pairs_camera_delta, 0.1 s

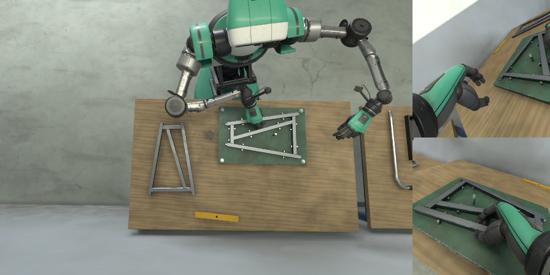R 298 -98 1184, 48 10 87, 11 98 -18, 16, tips 15 30 124, 24 61 126, 6 61 125, -10 43 56, -22 42 51. L 622 -26 1044, -27 44 86, 58 -64 51, 36, tips 15 -21 124, 23 -72 126, 6 -73 126, -10 -41 66, -21 -40 59. Base. Camera 1200, 0 -12 -99

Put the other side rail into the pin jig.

R: position x=+0 y=+0 z=+1 grip=+4 thumb thumb_x=+0 thumb_y=-2 thumb_z=+0 index index_x=+0 index_y=+2 index_z=+0 middle middle_x=+0 middle_y=+3 middle_z=+0 ring ring_x=+0 ring_y=+0 ring_z=+0 little little_x=+0 little_y=+0 little_z=+0 | L: position x=+0 y=+0 z=+0 grip=-1 thumb thumb_x=+0 thumb_y=+0 thumb_z=+0 index index_x=+0 index_y=+0 index_z=+0 middle middle_x=+0 middle_y=+0 middle_z=+0 ring ring_x=+0 ring_y=+0 ring_z=+0 little little_x=+0 little_y=+0 little_z=-1 | base forward=+0 left=+0 turn_left=+0.0
